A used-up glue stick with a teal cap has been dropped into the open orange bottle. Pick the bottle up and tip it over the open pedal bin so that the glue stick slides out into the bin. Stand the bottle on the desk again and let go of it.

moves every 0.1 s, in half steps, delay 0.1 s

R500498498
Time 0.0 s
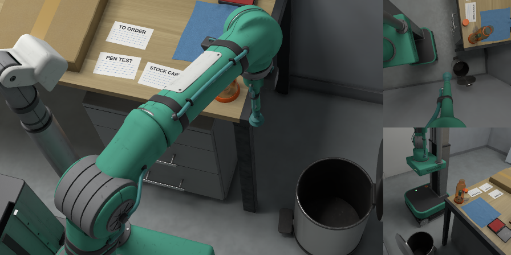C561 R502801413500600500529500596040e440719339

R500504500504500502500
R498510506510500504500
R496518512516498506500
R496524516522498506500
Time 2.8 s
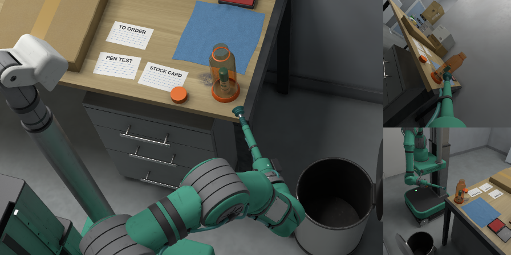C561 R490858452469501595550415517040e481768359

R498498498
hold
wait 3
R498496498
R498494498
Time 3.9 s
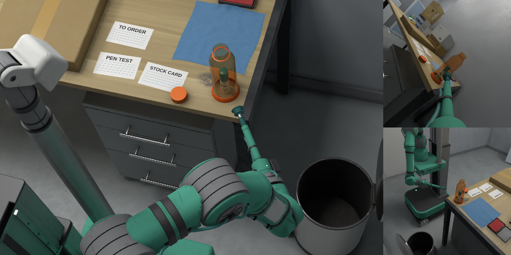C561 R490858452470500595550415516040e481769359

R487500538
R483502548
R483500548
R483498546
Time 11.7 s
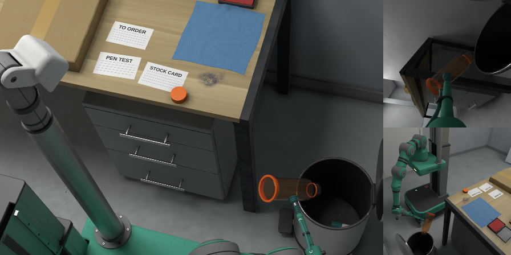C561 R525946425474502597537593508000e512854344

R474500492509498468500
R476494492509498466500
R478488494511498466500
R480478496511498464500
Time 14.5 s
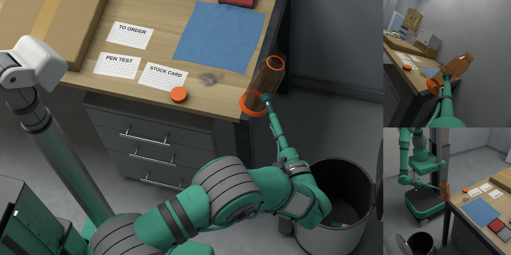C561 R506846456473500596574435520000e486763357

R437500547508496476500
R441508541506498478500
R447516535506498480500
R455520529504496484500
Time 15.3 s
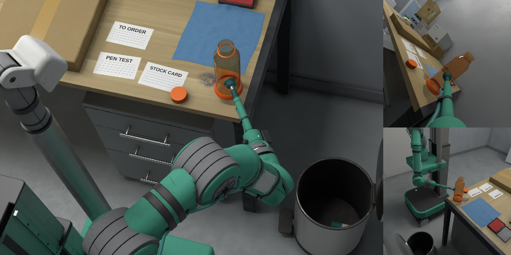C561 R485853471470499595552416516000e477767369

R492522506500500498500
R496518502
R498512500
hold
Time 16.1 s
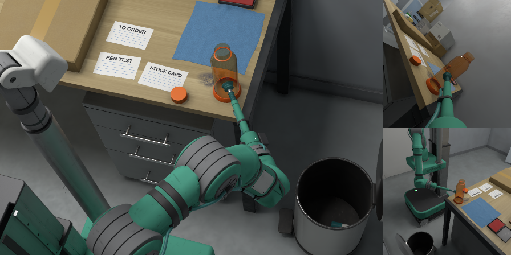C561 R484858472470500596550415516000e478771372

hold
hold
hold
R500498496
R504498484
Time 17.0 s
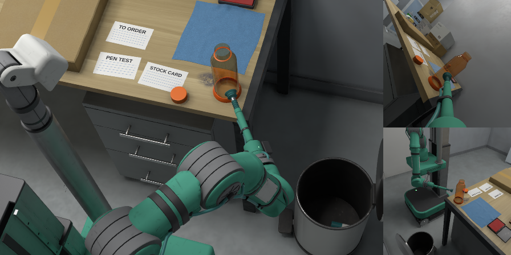C561 R486858464470501596550415516040e479769368

R519484440502498500500
R515486450
R511486462
R504492480
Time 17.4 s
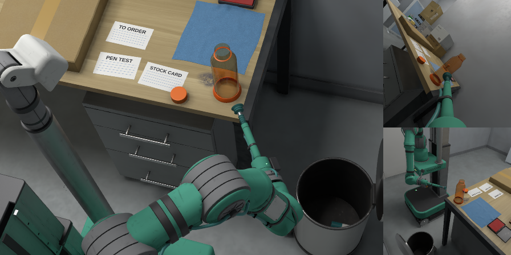C561 R490856452470500595550415516040e482767360

R502496494
hold
hold
hold
hold
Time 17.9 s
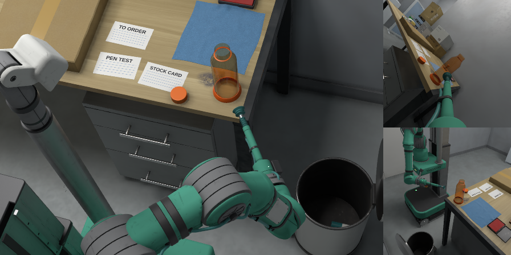C561 R491855451470500595550415516040e482766358

hold
R498496496
hold
hold
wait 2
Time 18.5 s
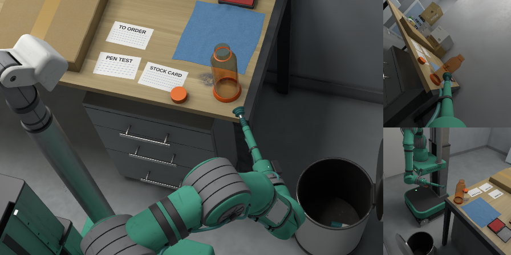C561 R491855450470500595550415516040e482766358

hold
hold
hold
hold
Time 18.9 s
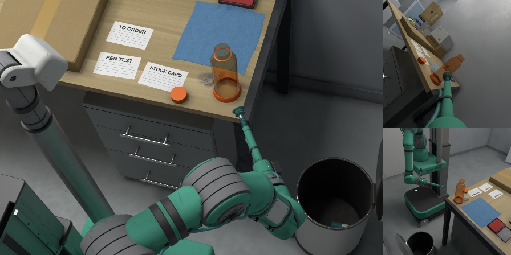C561 R491855450470500595550415516040e482766358

hold
hold
hold
hold
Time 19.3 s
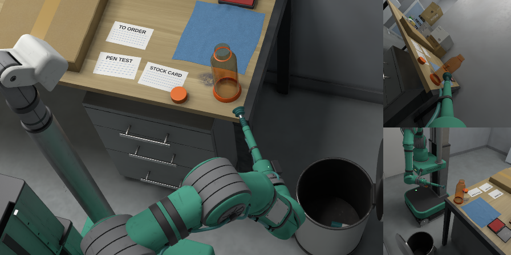C561 R491855450470500595550415516040e482766358

done
